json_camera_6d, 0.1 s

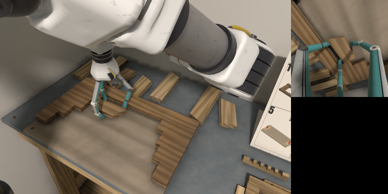R -121 33 780, 1 72 70, -100 0 1, 80, tips 0 -44 199, 41 24 200, -40 26 200. Base. Camera 563, 3 -76 -65
{"arm": {"position": [-0.121, 0.033, 0.780], "rotation": [-0.002, 0.695, -0.719, -1.000, 0.003, 0.006], "gripper": 0.080, "thumb": [0.000, -0.044, 0.199], "index": [0.041, 0.024, 0.200], "middle": [-0.040, 0.026, 0.200]}, "base": [0.000, 0.000, 0.000]}

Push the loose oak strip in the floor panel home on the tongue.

{"arm": {"position": [-0.121, 0.025, 0.775], "rotation": [0.017, 0.805, -0.593, -0.995, 0.075, 0.073], "gripper": 0.079, "thumb": [0.000, -0.045, 0.199], "index": [0.040, 0.024, 0.199], "middle": [-0.037, 0.026, 0.200]}, "base": [0.000, 0.000, 0.000]}
